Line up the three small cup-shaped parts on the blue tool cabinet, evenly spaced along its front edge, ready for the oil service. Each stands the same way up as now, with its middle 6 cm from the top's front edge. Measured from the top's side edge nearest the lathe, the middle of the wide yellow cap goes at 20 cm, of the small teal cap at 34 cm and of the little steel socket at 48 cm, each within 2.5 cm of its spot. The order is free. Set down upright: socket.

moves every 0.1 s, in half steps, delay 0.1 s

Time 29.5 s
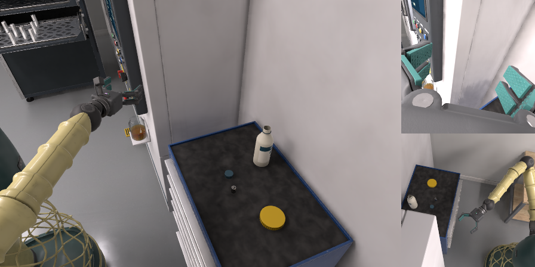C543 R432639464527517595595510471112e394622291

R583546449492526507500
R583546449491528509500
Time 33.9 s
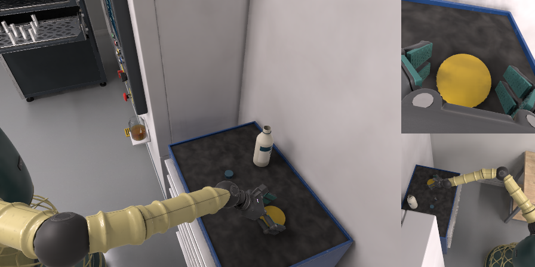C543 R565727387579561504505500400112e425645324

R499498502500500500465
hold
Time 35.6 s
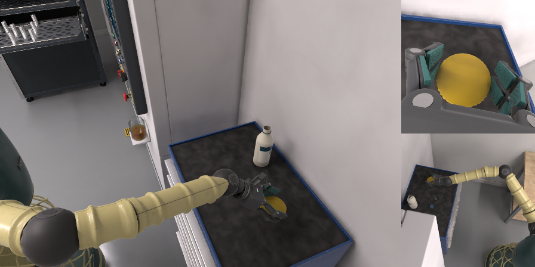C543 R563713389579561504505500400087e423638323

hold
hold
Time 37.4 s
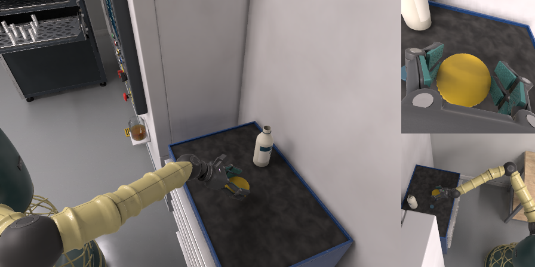C543 R531712413578560516521500402087e417632315

R417500563500486500500
R417500563499486502500
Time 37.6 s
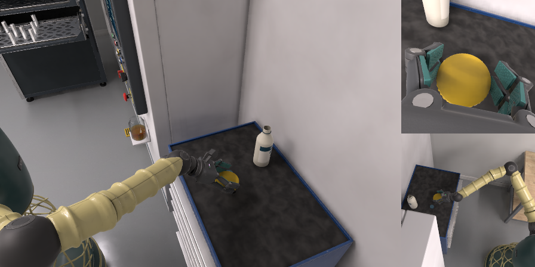C543 R522712419577560520525500403087e416631315

R419500564499488502500
R419504564500490500500
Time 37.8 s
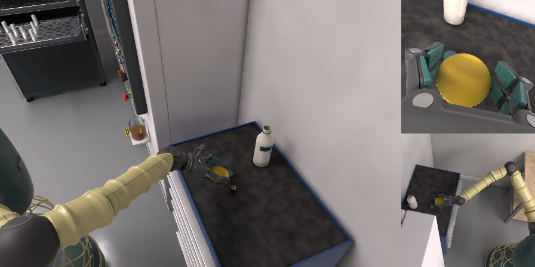C543 R513712426576561524530500405087e416630315

R422516558500492500500
R429530553
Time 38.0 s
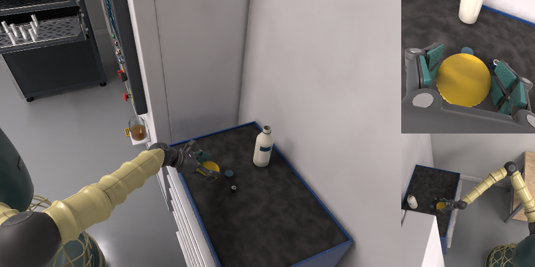C543 R504713433575560526533500406087e416630316

R449542541
R468550526
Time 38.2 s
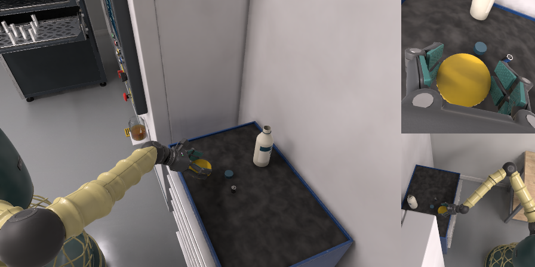C543 R497716438575560527534500406087e417630318

R485546512
R494536503
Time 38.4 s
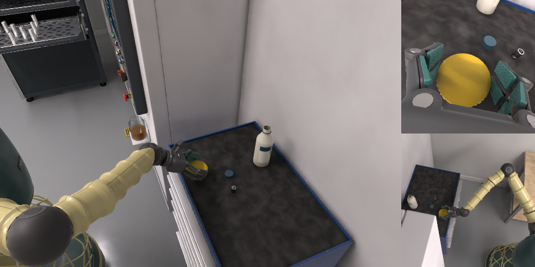C543 R495722440575561527534500406087e419632320

R497524501
R499518502
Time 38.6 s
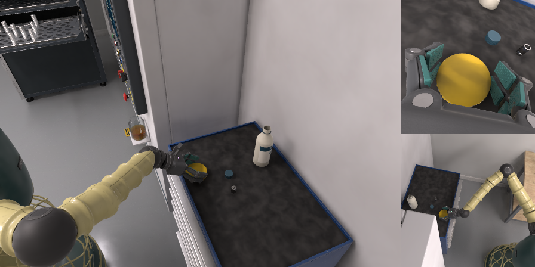C543 R494725440575561527534500406087e421635321

hold
hold
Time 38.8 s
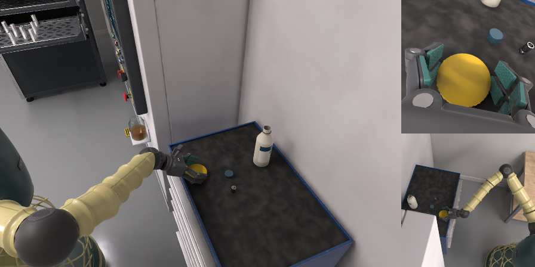C543 R494727440575561528534500406087e421636321

R500504500500500500524
hold
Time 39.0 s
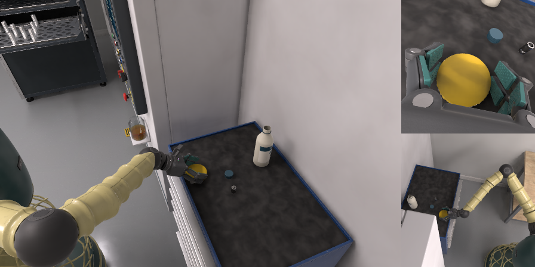C543 R494727440575561528534500406087e421636321

hold
R499498502
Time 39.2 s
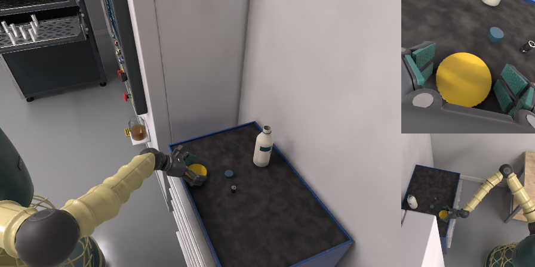C543 R494727440575561528534501406111e421636321

R497494501
R496480500
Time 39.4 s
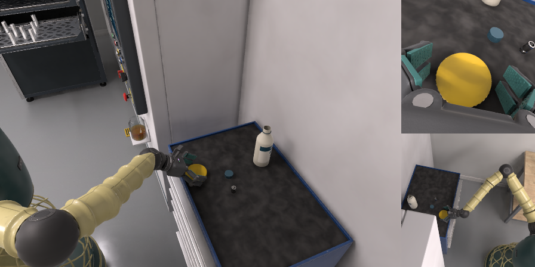C543 R494727440575561528534501406112e421636321

R496466500
R498458499
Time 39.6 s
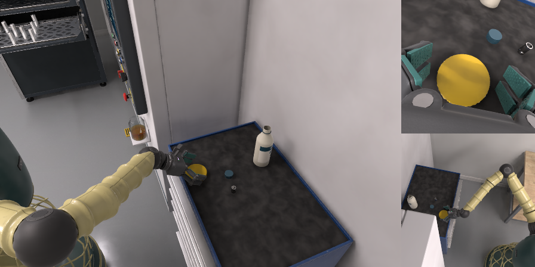C543 R494725440575561528534501406112e421635321

R508460497500500500474
R527466496
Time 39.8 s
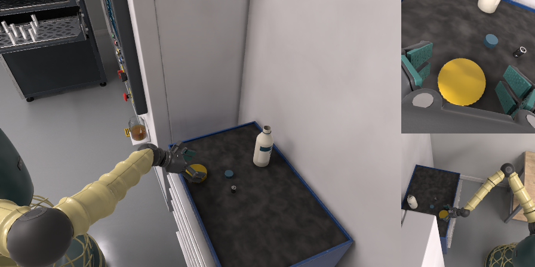C543 R494720440575561528534501406112e419633320

R543476495499502502500
R562486494498504504500
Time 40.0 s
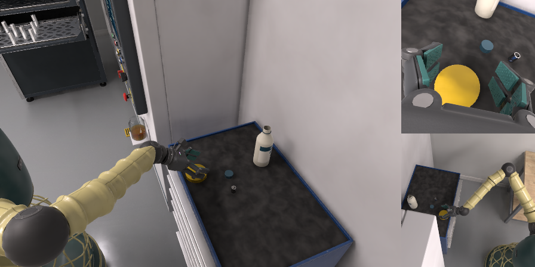C543 R498717439575561528534501406086e419631320

R575494494497506505500
R583500492497506505500
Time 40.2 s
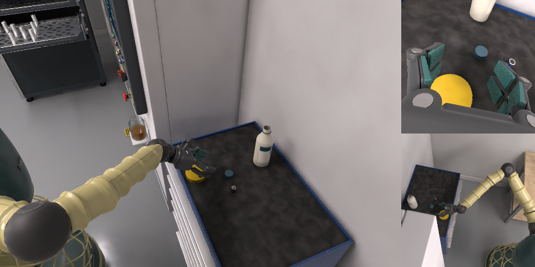C543 R505716439574562526533500405086e419630322

R581502493498504504500
R565502493499504502500
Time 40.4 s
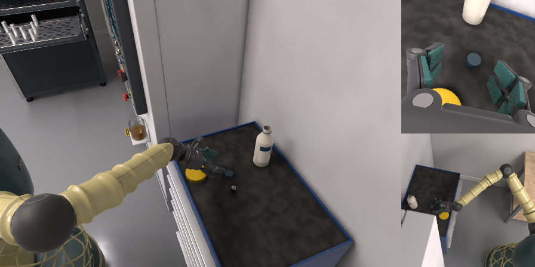C543 R514716438573564524531500405086e420629326

R546502495
R522500498
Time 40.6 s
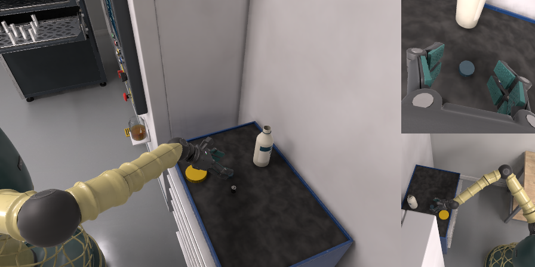C543 R521717437573565522529500404086e422629329

R504498500500500500500
hold
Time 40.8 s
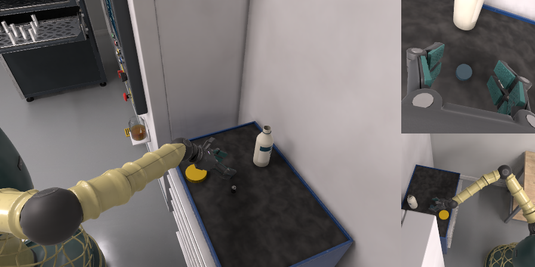C543 R523717437573565522529500404086e422630330

hold
R507514504
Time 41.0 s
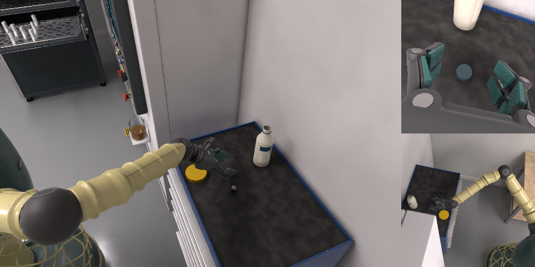C543 R523716437573565522529500404086e422630330

R515528506
R518534505
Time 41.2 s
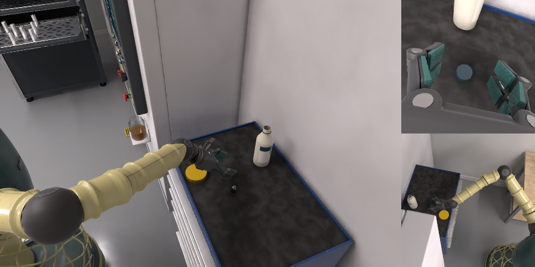C543 R524718437573565522529500404086e423630331

R513530505
R509522505
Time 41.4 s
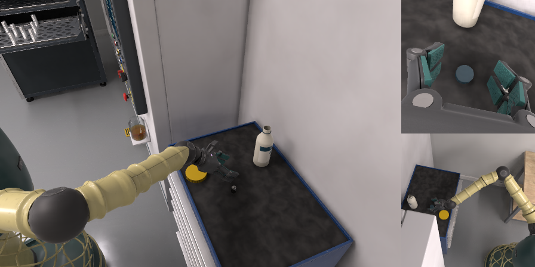C543 R526722438573565522529500404086e424633332

R507516504
hold
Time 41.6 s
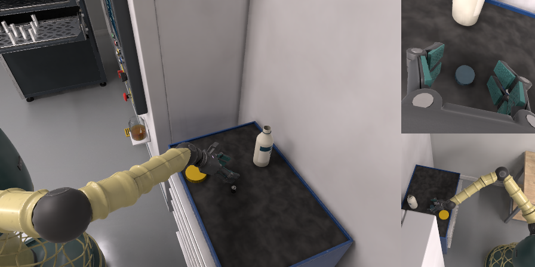C543 R527724438573565522529500404086e425634334

hold
R497498501500500500460
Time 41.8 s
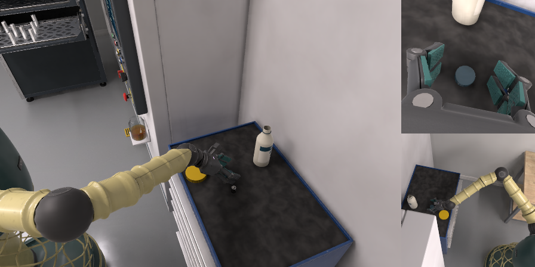C543 R527725438573565522529500404086e426635334

R499500502500500500460
R499500502500500500460
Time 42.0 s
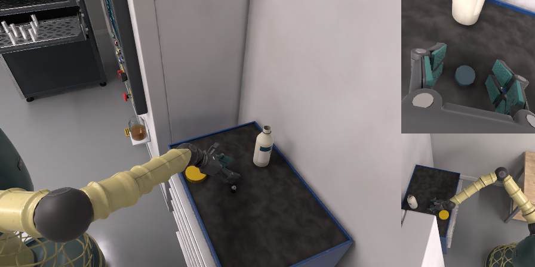C543 R527725438573565522529500404070e426635334

R500500500500500500466
hold
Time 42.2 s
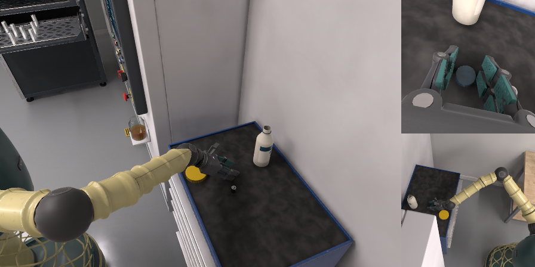C543 R527725438573565522529500404039e426635334

hold
R499496502
R497480501
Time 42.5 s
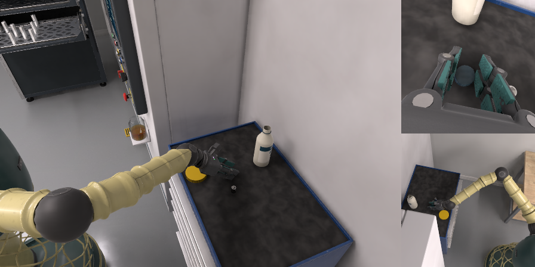C543 R527725438573565522529500404034e426635334

R496462498
R494456495
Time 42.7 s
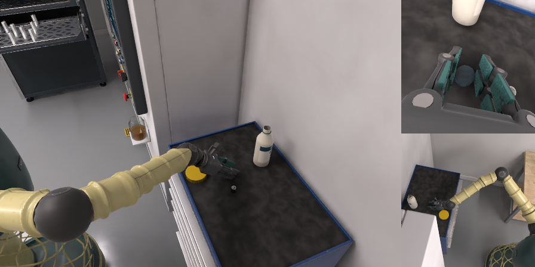C543 R527724438573565522529500404034e425634334

R491464491
R494480495
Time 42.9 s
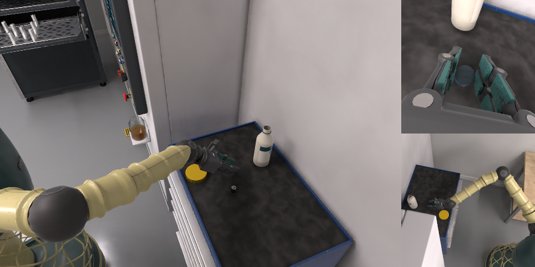C543 R527719437573565523529500404034e424632333

hold
R500500500
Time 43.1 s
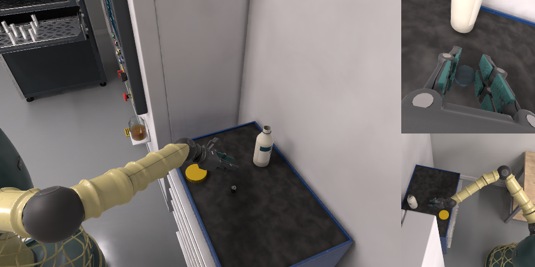C543 R526716437573565523529500404034e423630331

hold
hold
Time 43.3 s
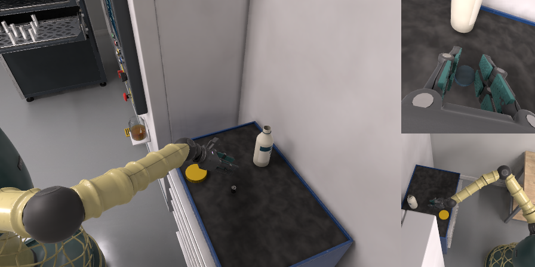C543 R526717437573565522529500404034e423630331

hold
R487498482500502500500
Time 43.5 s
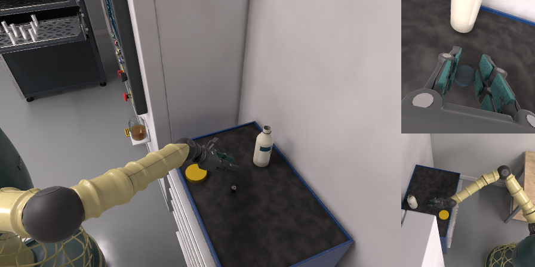C543 R526716436573565522529500404034e423630331

R470496457500504500500
R454494433500508500500
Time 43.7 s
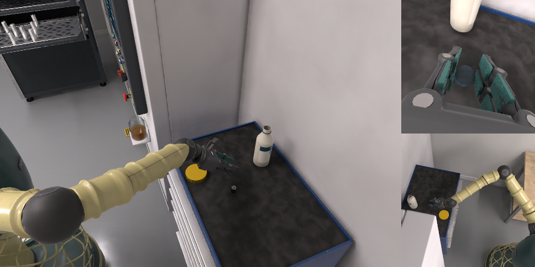C543 R525717435573565522529500404034e422630330

R445496419500512500500
R442502417500512500500
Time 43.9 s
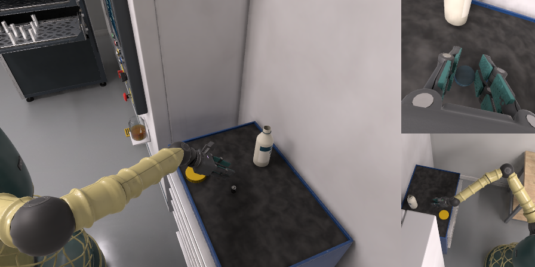C543 R520716428574565520526500403034e419630323

R443506420500512500500
R454518433499508502500
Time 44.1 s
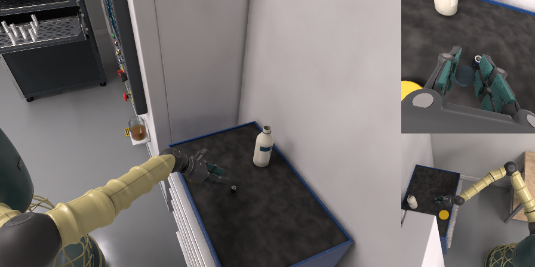C543 R514716419575564517522500402034e415631313

R467530451499504502500
R481534472
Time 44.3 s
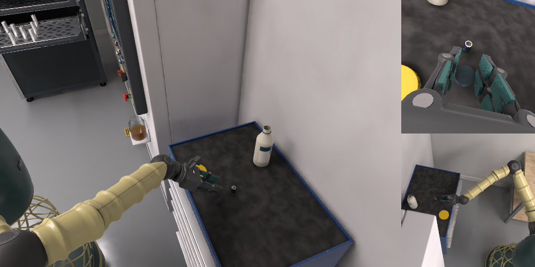C543 R509717411575564515519501402034e411632306

R490534488
R496528495
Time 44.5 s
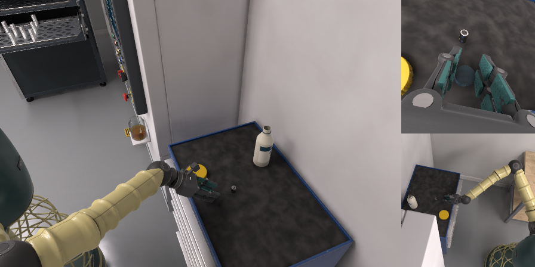C543 R507721408575565514518500402034e410635303

R498520499
R499510502
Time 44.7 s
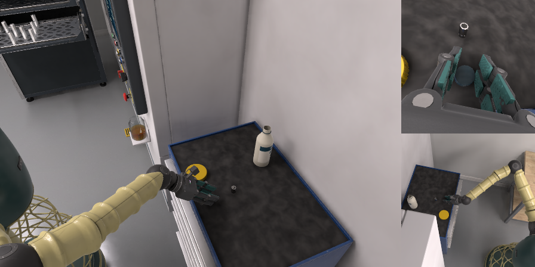C543 R506724407575565514518500402034e411636302

hold
hold
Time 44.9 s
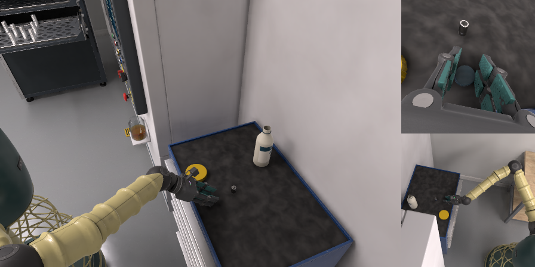C543 R506725407575565514518500402034e411637303

R500504500500502500525
hold
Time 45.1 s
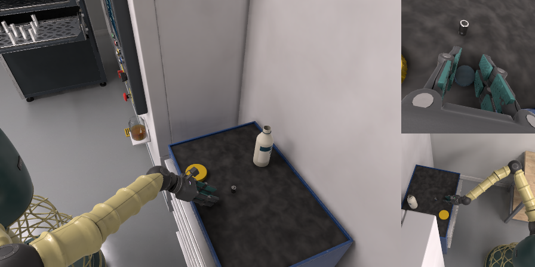C543 R506725407575565514518500402034e411636303

hold
hold
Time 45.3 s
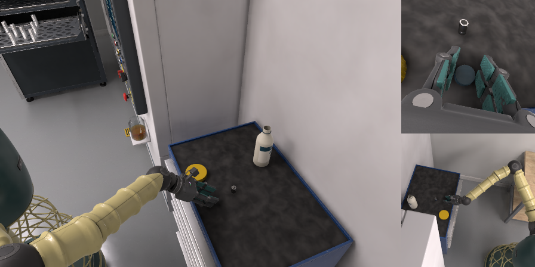C543 R506726407575565513517500401049e411637303

R499496502
hold
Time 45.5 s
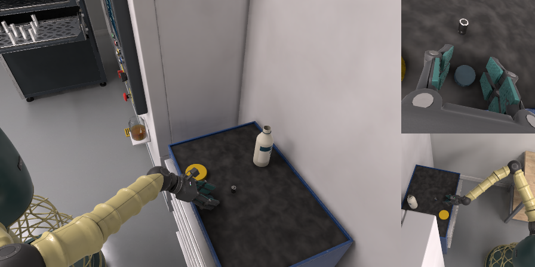C543 R506726407575565513517500401060e411637303

R497488501
R496470500
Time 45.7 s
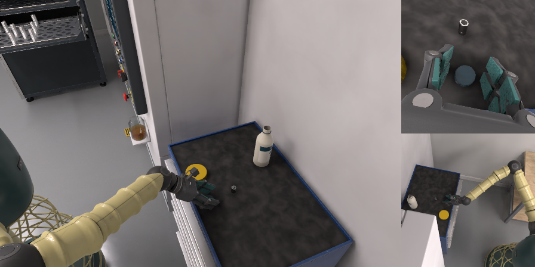C543 R506726407575565513517500401060e411637303

R496456503
R503454506
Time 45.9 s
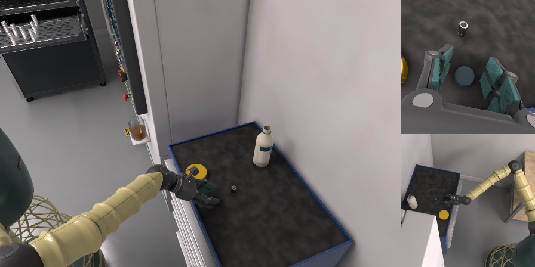C543 R506723407575565513517500401060e410635302

R519460515500498500512
R534470520
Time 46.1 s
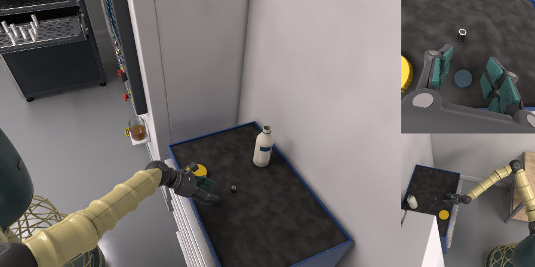C543 R506718407575564513517500401060e409633302

R550480526499498502500
R564488533499496502500
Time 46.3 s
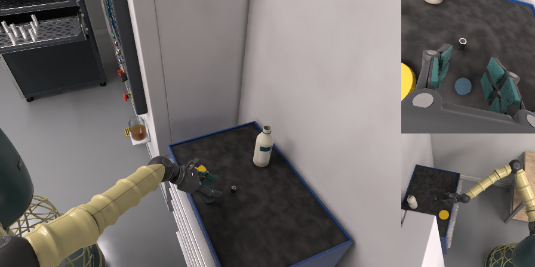C543 R510714409575565514518500402070e410631305

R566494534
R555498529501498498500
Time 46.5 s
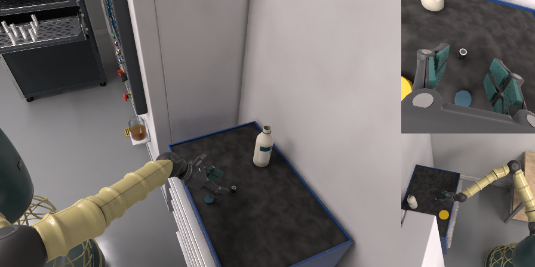C543 R517713413574565515519500402072e413629311

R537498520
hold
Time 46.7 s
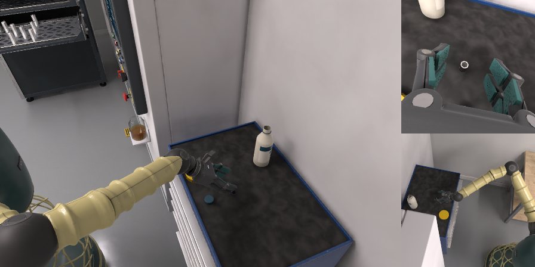C543 R523713416574565515520500402072e416629316

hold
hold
